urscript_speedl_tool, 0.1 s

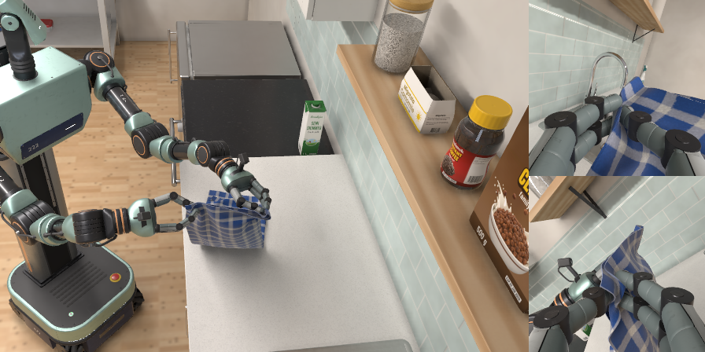R -93 929 861, 95 1 30, 24 60 -76, 0, tips 0 -8 146, 12 6 148, -12 6 148. L 78 944 895, 58 2 -82, -80 -19 -57, 0, tips 0 8 146, 12 -3 148, -12 -4 146. Camera 2194, 6 68 73, 100 -9 0

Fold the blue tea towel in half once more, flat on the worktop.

speedl(in_tool([0.145, -0.090, 0.007, -0.06, -0.12, -0.24]), a=5) # right
rq_move(255) # right
set_thumb([0.000, 0.000, 0.000]) # right
set_index([0.000, 0.000, 0.000]) # right
set_middle([0.000, 0.000, 0.000]) # right
speedl(in_tool([0.163, 0.031, 0.010, 0.03, 0.22, -0.21]), a=5) # left
rq_move(255) # left
set_thumb([0.000, 0.000, 0.000]) # left
set_index([0.000, 0.000, 0.000]) # left
set_middle([0.000, 0.000, 0.000]) # left
